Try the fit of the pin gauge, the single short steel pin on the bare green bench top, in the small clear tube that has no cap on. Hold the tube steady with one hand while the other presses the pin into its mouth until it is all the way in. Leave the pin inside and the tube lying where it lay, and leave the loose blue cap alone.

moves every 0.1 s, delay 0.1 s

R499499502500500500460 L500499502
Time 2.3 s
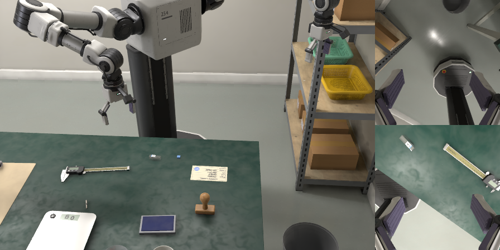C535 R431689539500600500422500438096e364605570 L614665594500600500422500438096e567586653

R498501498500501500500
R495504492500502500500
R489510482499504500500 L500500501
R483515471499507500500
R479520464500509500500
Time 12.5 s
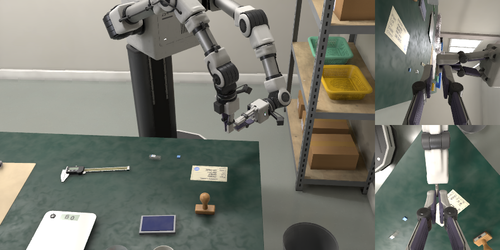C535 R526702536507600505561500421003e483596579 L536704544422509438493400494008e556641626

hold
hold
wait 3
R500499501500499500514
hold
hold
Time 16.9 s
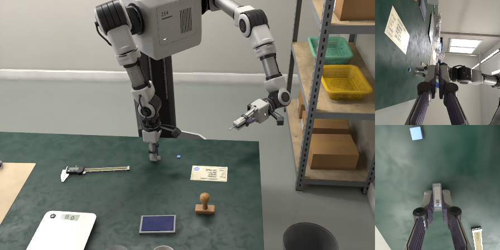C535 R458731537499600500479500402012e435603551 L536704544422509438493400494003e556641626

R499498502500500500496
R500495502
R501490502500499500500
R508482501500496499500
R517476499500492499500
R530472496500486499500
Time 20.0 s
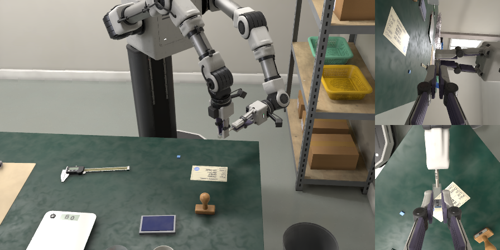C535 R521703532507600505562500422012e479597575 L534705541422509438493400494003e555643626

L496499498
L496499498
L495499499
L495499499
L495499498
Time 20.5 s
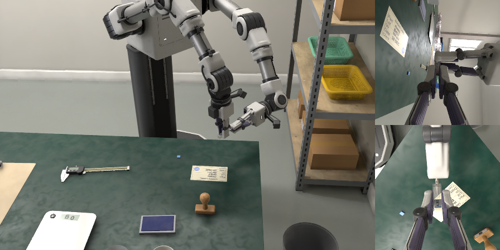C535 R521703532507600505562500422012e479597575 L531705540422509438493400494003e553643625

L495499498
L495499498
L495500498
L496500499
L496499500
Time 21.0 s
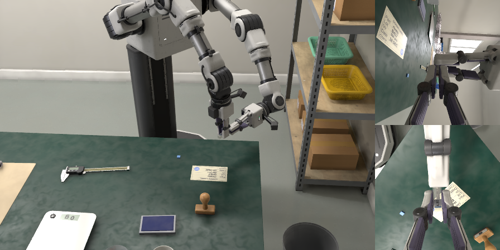C535 R521703532507600505562500422012e479597575 L529705538422509438493400494003e552645625

L497499500
L497499500
L500499502
hold
hold
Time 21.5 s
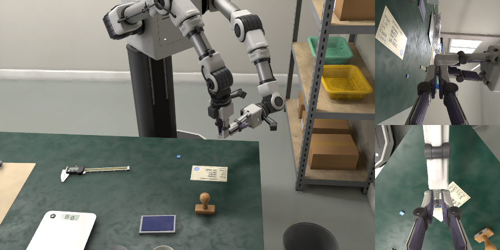C535 R521703532507600505562500422012e479597575 L529705537422509438493400494003e551645625

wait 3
L500498501500500500514
L500498501500500500504
L499499502
L501499503
L503498505
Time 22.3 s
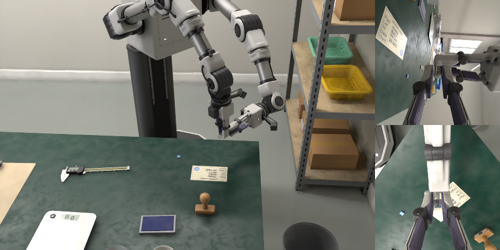C535 R521703532507600505562500422012e479597575 L529705537422509438493400494009e551645625

L506498506
L506498507
L504498505
L502498503499500500500
R499499501
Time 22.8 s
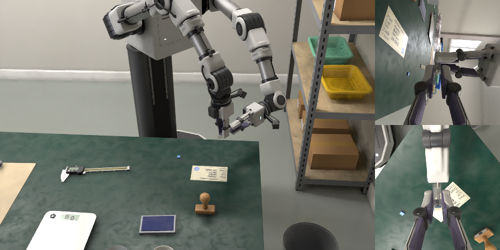C535 R521703532507600505562500422012e479597575 L531705539422509438493400494010e553644625

hold
L499499502500500500490
hold
hold
hold
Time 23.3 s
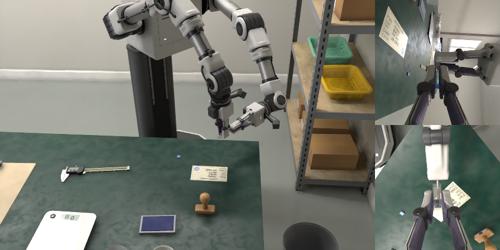C535 R521703532507600505562500422012e479597575 L531705540422509438493400495000e553644625

hold
L498499500
L496499499
L495499498
L494499498
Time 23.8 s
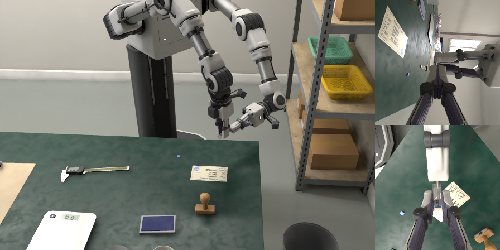C535 R521703532507600505562500422012e479597575 L530705539422509438493400495000e552644625

L494500498
L495500498
hold
hold
R496499501500501500500 L503498504
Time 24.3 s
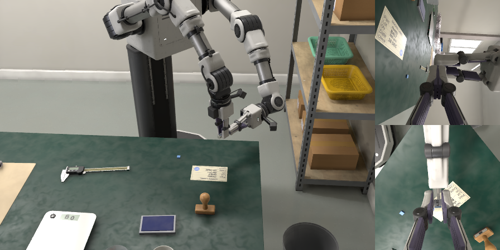C535 R521703532507600505562500421012e479597575 L528705537422509438493400495000e551645625

R489500500500502499500 L507498507
R475502500501507497500 L515497513
R461504501502513496500 L521496518
R449505505503519495500 L524496520
R442506508503522495500 L523496519
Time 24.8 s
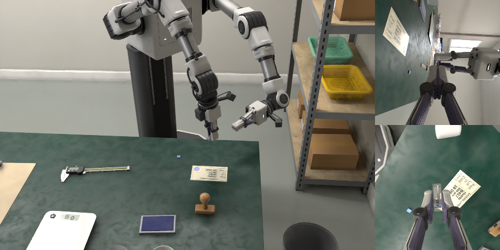C535 R509705531512599506551499414012e472593571 L535705542422509438493400495000e554642626

R439508510502523497500 L518497516
R439511510500523500500 L512497511
R441518510500524503500 L506498506
R445524509500524505500
R448529508500523508500
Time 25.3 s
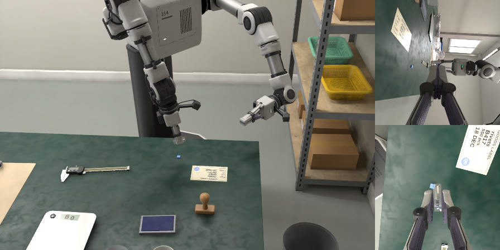C535 R479712535518598503513500401012e443589560 L542704548422509438493400495000e560639628

R451532508500522511500
R460531507500519513500
R470527505500514512500
R482522503500508509500
R492517502
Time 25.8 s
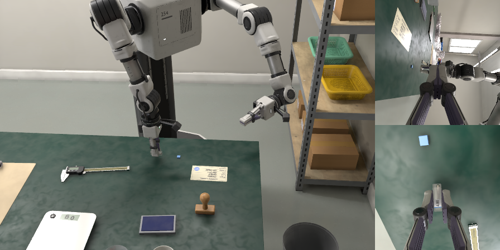C535 R460726537504600500482501402012e432599552 L542704548422509438493400495000e560639628

R498510501
R499505501
hold
hold
hold
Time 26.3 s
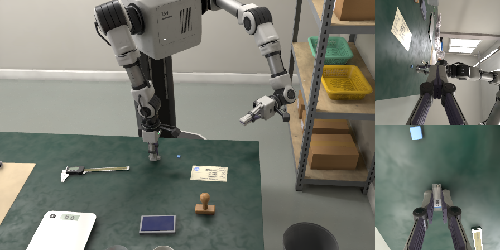C535 R458731537500600500480500402012e435603551 L542704548422509438493400495000e560639628

R500500502500500500520
hold
hold
hold
R499498502
R499495502
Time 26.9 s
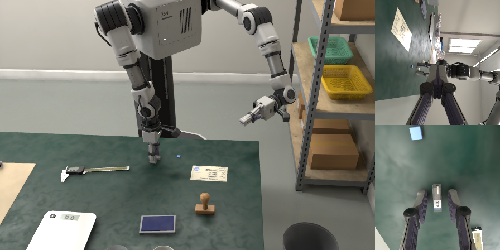C535 R458732537500600500480500402032e435603551 L542704548422509438493400495000e560639628

R499490502
R500480502
R500469502
R499459502
R499457503
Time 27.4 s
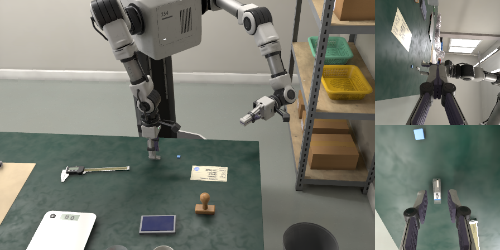C535 R458724536500600500480500402032e431597553 L542704548422509438493400495000e560639628

R499465503
R499475502
R499487501
hold
hold
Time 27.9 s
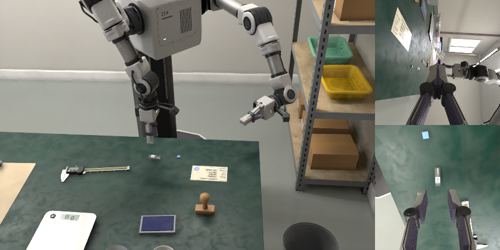C535 R458709537500600500480500402032e424587559 L542704548422509438493400495000e560640628

R500500502
hold
R500499502
hold
hold
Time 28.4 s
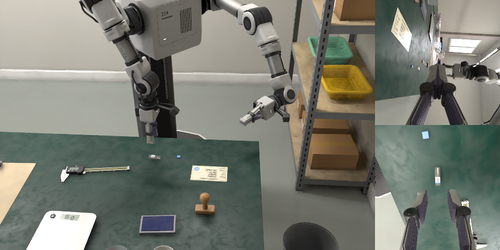C535 R458709537500600500480500402032e424587559 L542704548422509438493400495000e560639628

hold
hold
hold
hold
hold
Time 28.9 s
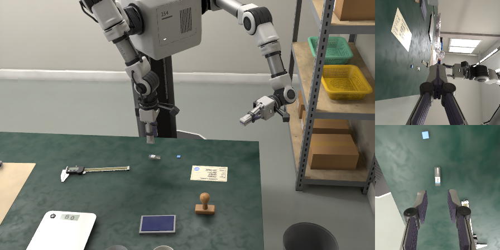C535 R458709537500600500480500402032e424587559 L542704548422509438493400495000e560639628

done
